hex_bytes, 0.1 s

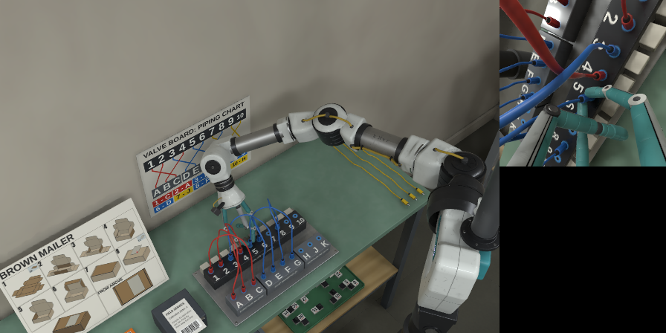R -26 1487 1033, 34 86 -38, -46 50 74, 38, tips 0 53 154, 10 5 201, -10 5 201. Base. Camera 1565, -1 74 67, 100 2 0

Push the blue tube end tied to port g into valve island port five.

800808805800800800C4E800800800800800800800800800800800800
